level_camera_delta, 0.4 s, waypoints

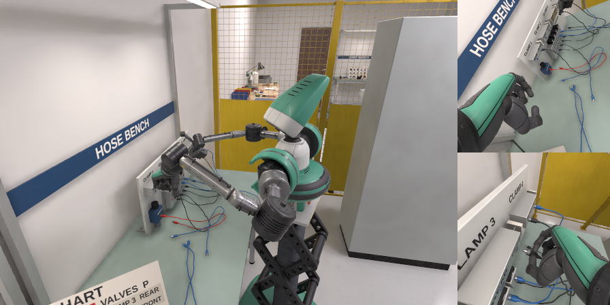R -237 663 1411, -46 88 9, 27 4 96, 0, tips 19 35 106, 20 56 108, 7 45 62, -10 43 55, -22 42 50. L -204 500 777, 0 100 0, 57 0 -82, 10, tips 17 -29 106, 18 -65 108, 6 -44 74, -10 -40 66, -21 -39 59. Base. Camera 886, 0 40 92, 100 1 0

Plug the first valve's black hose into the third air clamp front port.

R490500500500500500499t501508496i501492495m500500501r501499501l501499501 L500500500t500501500i500500500m500500500r500500500l500500500 B500500500
